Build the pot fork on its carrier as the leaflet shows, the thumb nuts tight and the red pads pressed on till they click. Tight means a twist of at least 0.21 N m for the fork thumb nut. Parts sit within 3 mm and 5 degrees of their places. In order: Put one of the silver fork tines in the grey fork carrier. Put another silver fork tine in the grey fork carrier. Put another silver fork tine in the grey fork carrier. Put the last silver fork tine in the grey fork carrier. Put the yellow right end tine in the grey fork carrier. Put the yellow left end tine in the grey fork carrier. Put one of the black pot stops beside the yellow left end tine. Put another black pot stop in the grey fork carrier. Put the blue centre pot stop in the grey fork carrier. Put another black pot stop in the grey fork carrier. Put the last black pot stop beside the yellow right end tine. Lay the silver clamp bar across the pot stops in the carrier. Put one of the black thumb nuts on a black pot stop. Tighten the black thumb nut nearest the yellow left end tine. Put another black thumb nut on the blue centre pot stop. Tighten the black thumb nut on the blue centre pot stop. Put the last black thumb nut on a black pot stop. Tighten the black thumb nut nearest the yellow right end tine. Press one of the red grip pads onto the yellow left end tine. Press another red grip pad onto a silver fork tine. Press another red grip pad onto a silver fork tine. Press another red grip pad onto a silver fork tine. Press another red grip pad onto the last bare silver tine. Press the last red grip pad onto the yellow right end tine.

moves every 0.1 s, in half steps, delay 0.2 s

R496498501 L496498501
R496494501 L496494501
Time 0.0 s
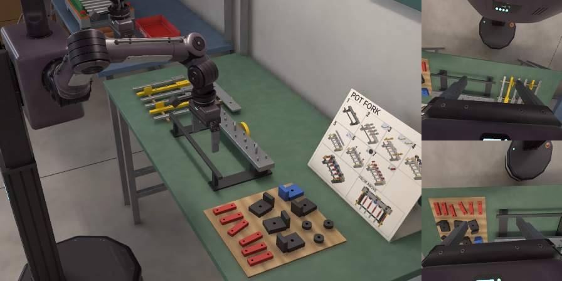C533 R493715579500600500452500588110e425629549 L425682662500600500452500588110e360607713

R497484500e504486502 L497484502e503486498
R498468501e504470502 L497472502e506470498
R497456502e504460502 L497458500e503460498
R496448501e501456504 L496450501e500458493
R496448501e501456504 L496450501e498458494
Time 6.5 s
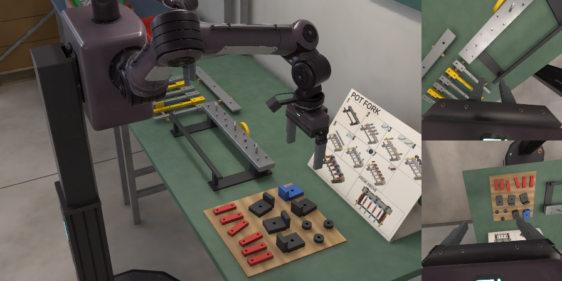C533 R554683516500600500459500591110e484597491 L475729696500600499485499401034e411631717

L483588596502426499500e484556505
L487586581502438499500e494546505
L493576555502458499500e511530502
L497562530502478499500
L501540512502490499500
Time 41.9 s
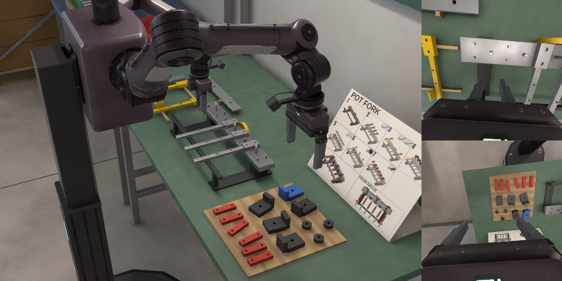C533 R554683516500600500459500591110e484598491 L483748694500600500541500409034e420648718

L453500598500500500500
L451498597
L451498597
L454500597
L453500596
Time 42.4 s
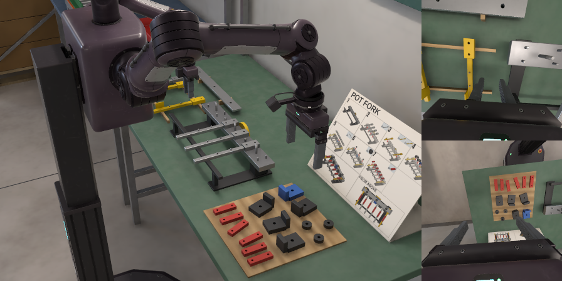C533 R554683516500600500459500591110e484598491 L470748722500600500542500409034e402648718

L453498596
L453498596
L453498596
L453498596e510496503
L453498596e520494503
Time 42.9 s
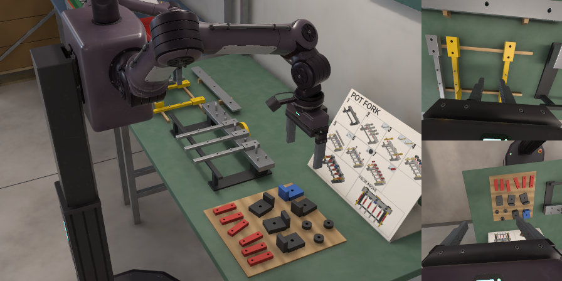C533 R554683516500600500459500591110e484598491 L457748749500600500542499409034e396649717

L454498597
L455500592
L458506582
L468520562
L480532541
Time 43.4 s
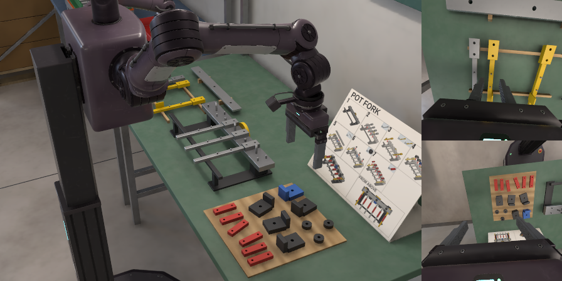C533 R554683516500600500459500591110e484598491 L446748772501600499542499409034e405649719

L490538520
L495534504
L498520497
L499506498502498499500
hold
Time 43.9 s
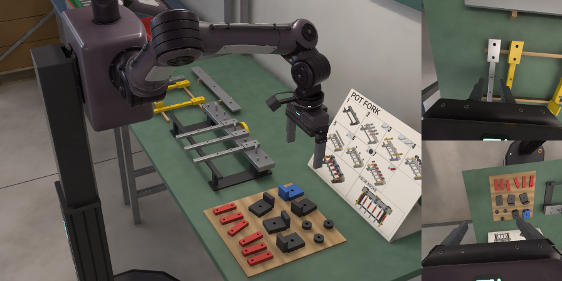C533 R554683516500600500459500591110e484598491 L442757781500600500542500409034e413655718

hold
hold
hold
hold
L499496496
L500496493
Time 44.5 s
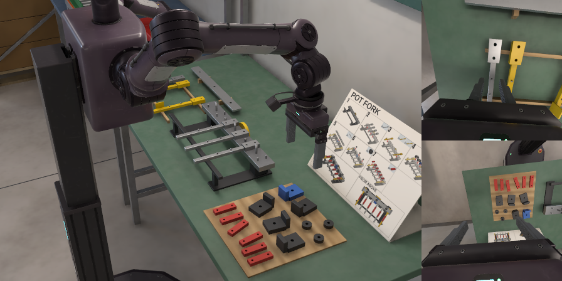C533 R554683516500600500459500591110e484598491 L442758781501600500542500409034e413655718

hold
hold
L500502497
L500510497
L502524499500500503500
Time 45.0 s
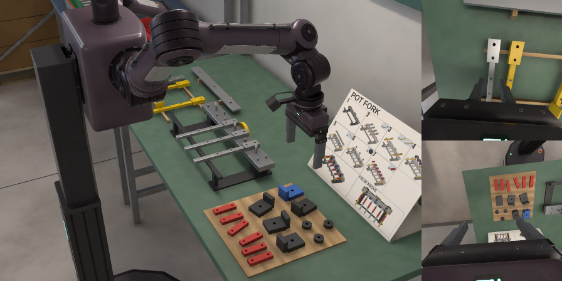C533 R554683516500600500459500591110e484598491 L442758780501600500543500409034e413655718

L503536498
L502544496500500500500
L498542497
L498528497
L499512498
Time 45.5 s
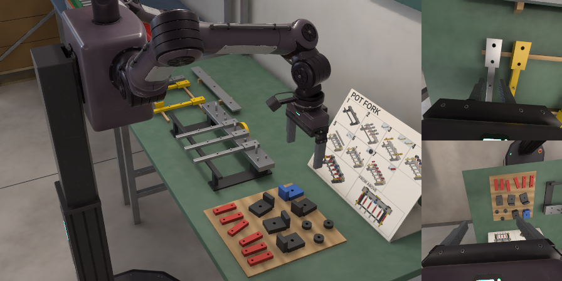C533 R554683516500600500459500591110e484598491 L443768780500600500543500410034e419662717

L499504498
hold
hold
L498496497500500500466
L498496497
hold
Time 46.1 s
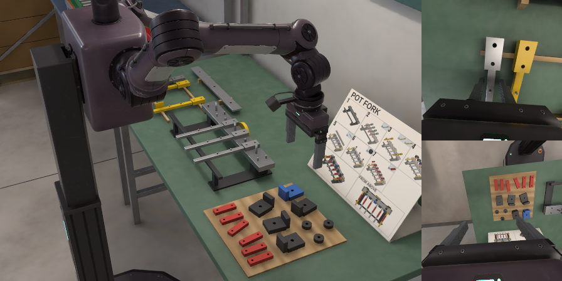C533 R554683516500600500459500591110e484598491 L443770780500600500543500410034e421664716

hold
hold
hold
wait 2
L501492494
L502482489
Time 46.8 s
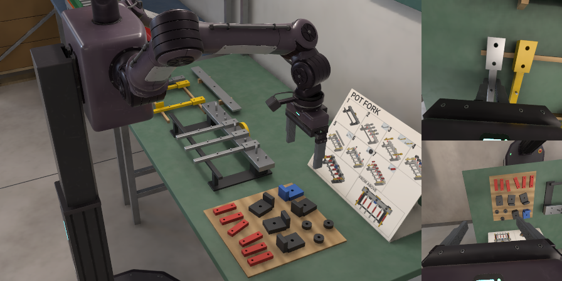C533 R554683516500600500459500591110e484598491 L443770780500600500543500410016e421664716

L507458473
L518434453
L529412427
L536402410
L542414401
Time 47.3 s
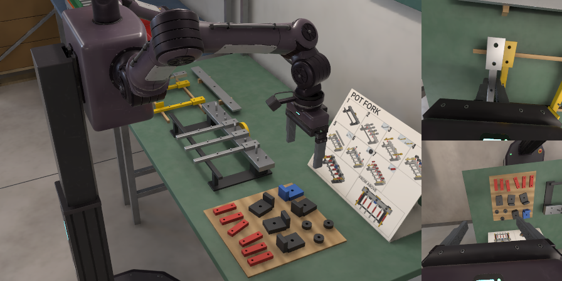C533 R554683517500600500459500591110e484598491 L447757771500600500543500410016e406652719

L545434398
L545460398500500500500
L545482398
L543494400
Re502500503 L543498400e524494505
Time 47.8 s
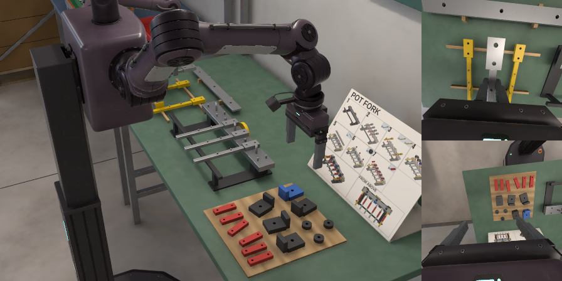C533 R554683516500600500459500591110e484598491 L461742741500600501543501410016e395648717

L543498400e534492505
L545496401e539496506
L542500398e548498505
L543500400e555498505
L545498401e564498503
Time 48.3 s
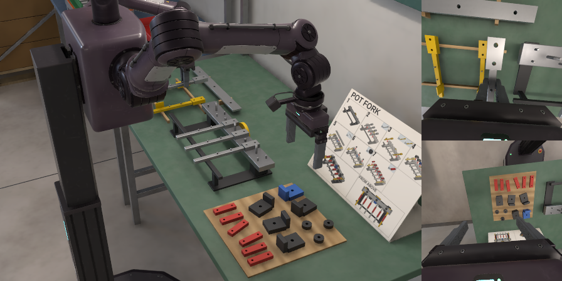C533 R554683516500600500459500591110e484598491 L472742716500600501543501410016e403647718

L542498401e572500500
L542498401e576500497
L541500404
L538504416
L528514430
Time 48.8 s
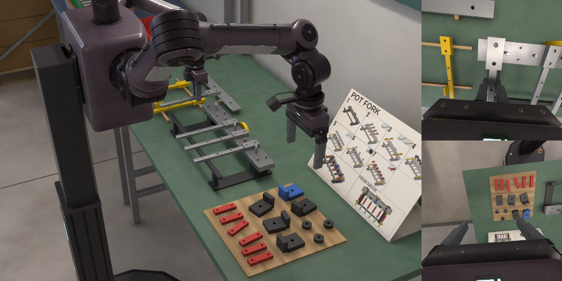C533 R554683516500600500459500591110e484598491 L486742687500600501543501410016e423647718

L519530454
L508542477
L500536493
L497522500
L497508502
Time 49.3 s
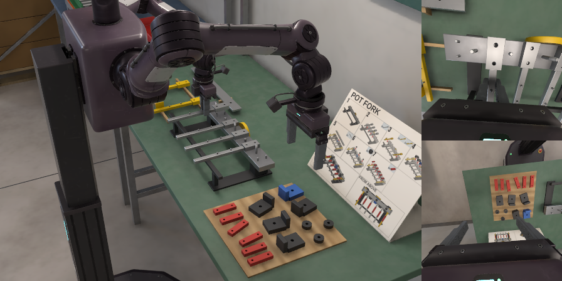C533 R555683516500600500459500591110e484598491 L490751678500600500543500410016e434652715

hold
L498498501
hold
hold
hold
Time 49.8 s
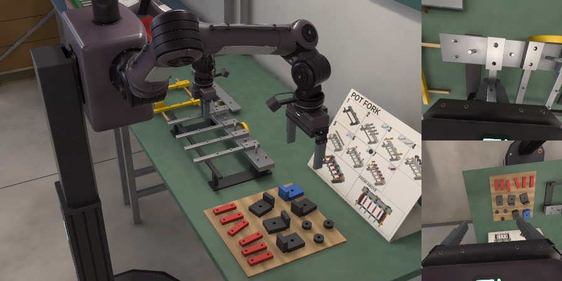C533 R554683516500600500459500591110e484598491 L490752678500600500543500410016e434652715

hold
hold
L495498504
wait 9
L498500501
L498500501500502500500
L498502501
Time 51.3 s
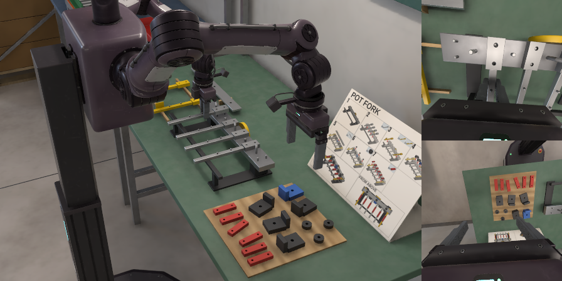C533 R554683516500600500459500591110e484598491 L490752679500600500543500410016e434652715

L498510501
L498516501
L497514500
L497512500
L497508500
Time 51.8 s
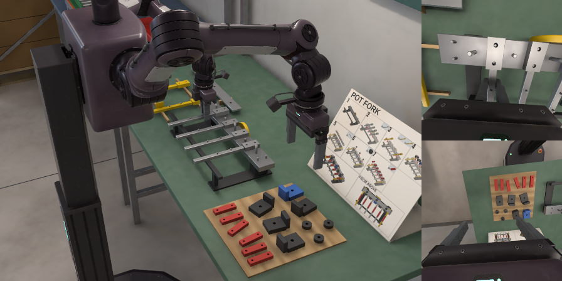C533 R554683516500600500459500591110e484598491 L490755679500600500542500409016e435654715

hold
hold
L497502500500500500515
hold
hold
hold
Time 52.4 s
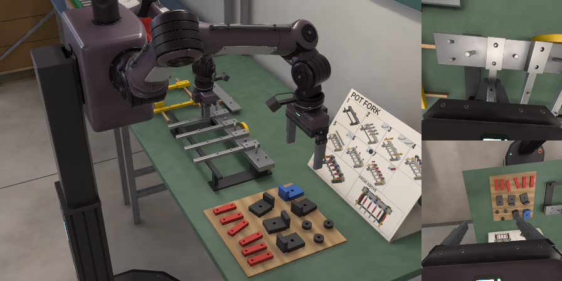C533 R554683516500600500459500591110e484598491 L490756679500600500542500409018e435654715

hold
hold
hold
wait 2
L498490501499500498500
L498480501e497488502
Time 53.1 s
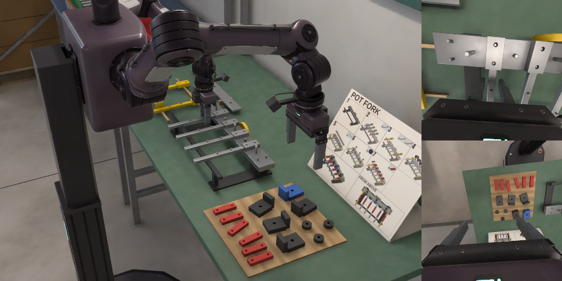C533 R554683516500600500459500591110e484598491 L490756679500600500542500409031e435654715

L495466506e495478504
L491458514500500500503
L480468534
L471484555
L460496578
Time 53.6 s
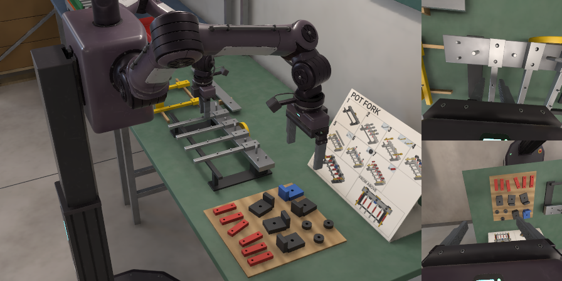C533 R555683516500600500459500591110e484598491 L489748682501600500542500409031e429650717

L455498592
L451500597
L451500597e437496501
L451500597e446492500
L451500597
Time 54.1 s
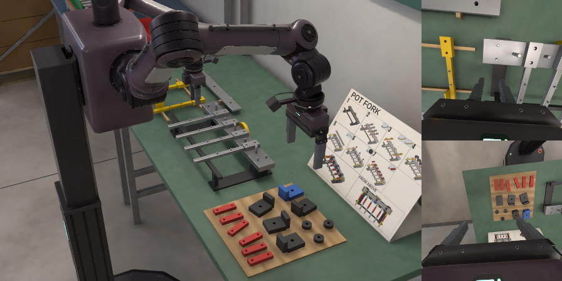C533 R554683516500600500459500591110e484598491 L478748704500600500542499409034e410649719

L451500597
L453500596
L453500596
L453498596500498500500
L453498598
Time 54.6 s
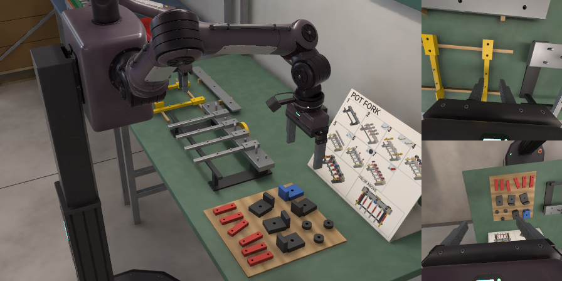C533 R554683516500600500459500591110e484598491 L465748731500600499542499409034e398648718

L453500596
L455500592
L456502586
L465514567
L477528546
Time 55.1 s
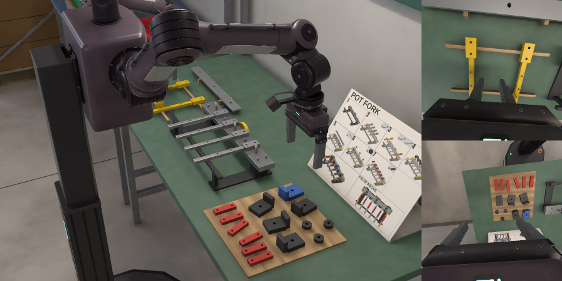C533 R554683516500600500459500591110e484598491 L452748758501600499542499409034e398649718

L488538524e532506504
L496538508
L498522501
L498510497
hold
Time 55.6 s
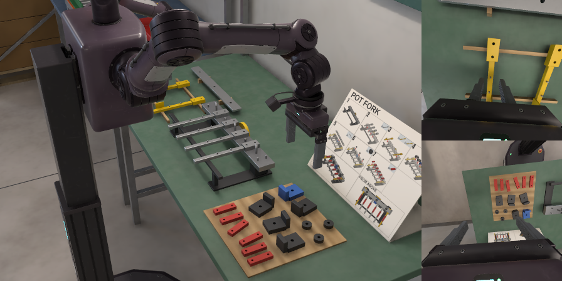C533 R554683516500600500459500591110e484598491 L448757767500600499542499409034e405651718

L498498497
hold
hold
hold
hold
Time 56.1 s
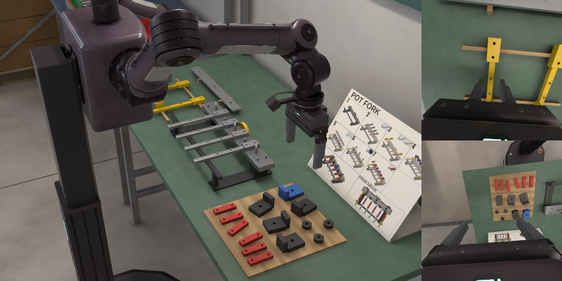C533 R554683516500600500459500591110e484598491 L448758767500600499542499409034e404651718

L499498496
L501498494
hold
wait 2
L497502500
L497508500
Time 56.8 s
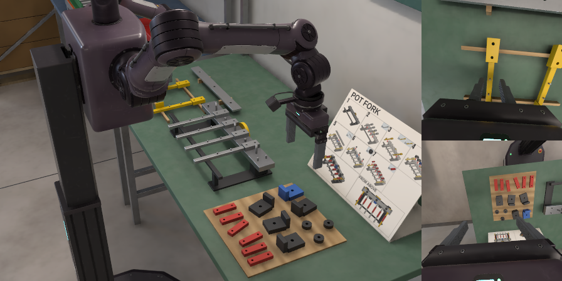C533 R554683516500600500459500591110e484598491 L448758767500600499542499409034e404651718

L497522500501500502500
L497536500
L497542500
L497540500502500499500
L499528498
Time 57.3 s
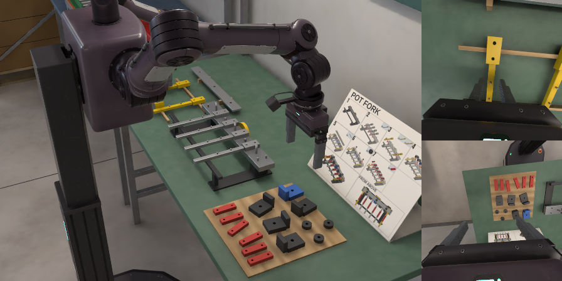C533 R554683516500600500459500591110e484598491 L448767767500600500542500409034e408654718

L499512498
hold
hold
L499498498500500500466
hold
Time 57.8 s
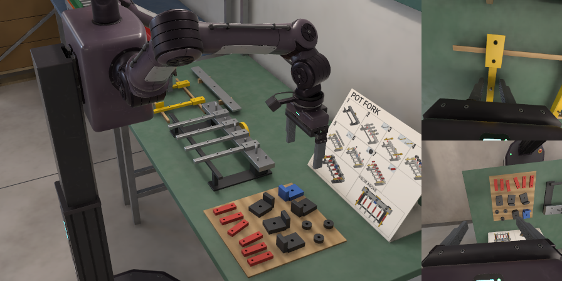C533 R554683516500600500459500591110e484598491 L448770767500600500543500410034e410656718

hold
hold
hold
hold
hold
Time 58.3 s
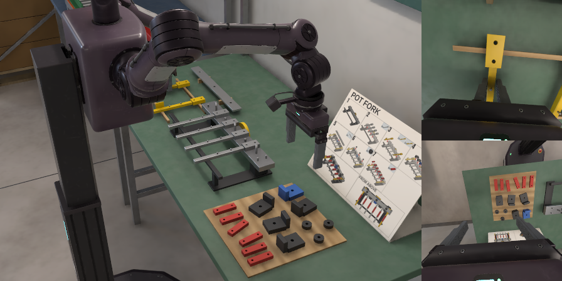C533 R554683516500600500459500591110e484598491 L448770767500600500543500410016e410656718

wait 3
L501492492
L505482484
L514458465
L524434441
L533414419
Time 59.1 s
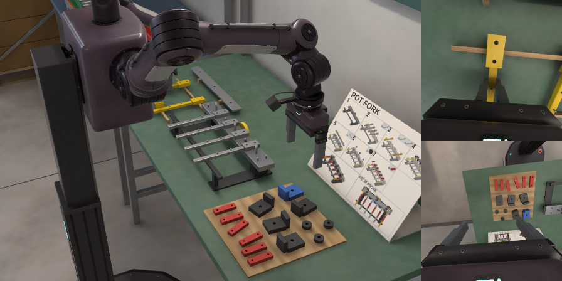C533 R554683517500600500459500591110e484598491 L450766764500600500543500410016e406654718

L540406405
L543420400
L546442400
L546466400
L546484400
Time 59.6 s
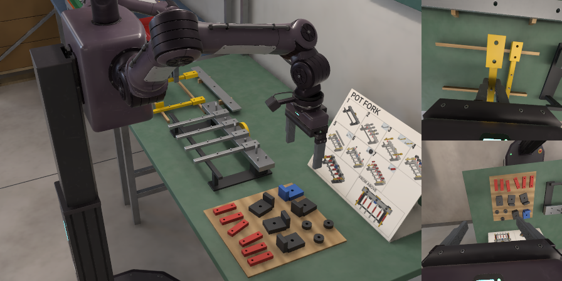C533 R554683516500600500459500591110e484598491 L461745739500600501543501410016e396649717

L543496400e536494509
L542498401e545492507
L543496400
L543498400
L545498401
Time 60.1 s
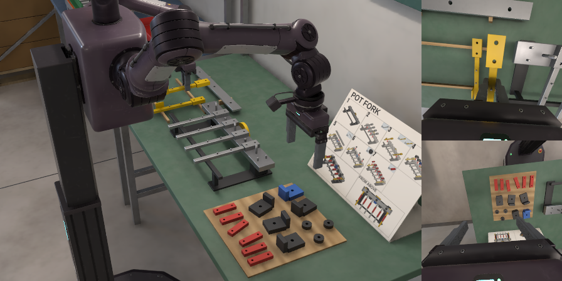C533 R554683516500600500459500591110e484598491 L474743712500600500543500410016e405648719

L543498402
L543498402e581502493
L543498402e585498488
L542498401e592502480
L543498402e592504473
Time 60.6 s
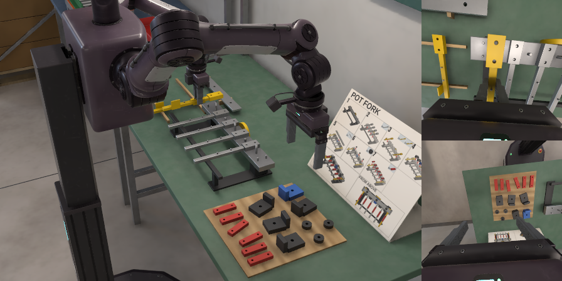C533 R554683516500600500459500591110e484598491 L486743685500600500543500410016e426648717

L543498402e591506466
L545498401e599488456
L543498402e597488447
L542496405e588502441
L543496402e584496435
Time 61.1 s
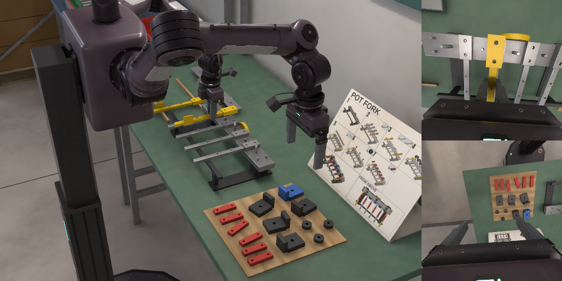C533 R555683516500600500459500591110e484598491 L501743655500600500543501410016e452648707

L541498404e580490423
L541498404e573494420
L541498404
L541498404e558498413
L542496405e552486405
